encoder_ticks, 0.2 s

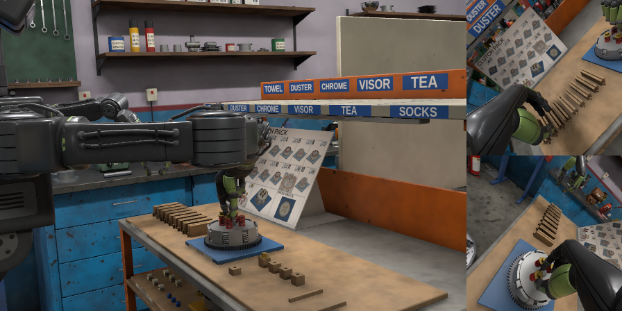R joints 89 35 -93 86 114 -58 -43, 501 -65 110, 0 0 -100, 5 100 0, 8, tips 15 30 125, 15 63 125, 7 43 74, -10 40 66, -21 39 60. L joints 93 76 -85 122 75 -66 35, 448 283 172, -2 -1 -100, -97 25 2, 21, tips 15 -29 125, 24 -65 126, 6 -64 125, -10 -41 66, -21 -39 59. Torso joints 430. Base. Camera -30 -1052 398, 48 87 -14, 87 -49 -5
3062,2448,994,3031,3345,1388,1554,8,15,30,125,15,63,125,7,43,74,-10,40,66,-21,39,60,3104,2911,1084,3435,2907,1302,2449,21,15,-29,125,24,-65,126,6,-64,125,-10,-41,66,-21,-39,59,430,0,0,2048

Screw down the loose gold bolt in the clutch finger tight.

3023,2364,1060,2877,3419,1184,1239,7,15,30,125,15,63,125,7,43,74,-10,41,66,-21,39,60,3101,2911,1086,3435,2906,1303,2449,21,15,-29,125,24,-64,126,6,-64,125,-10,-41,66,-21,-39,59,431,0,0,2048
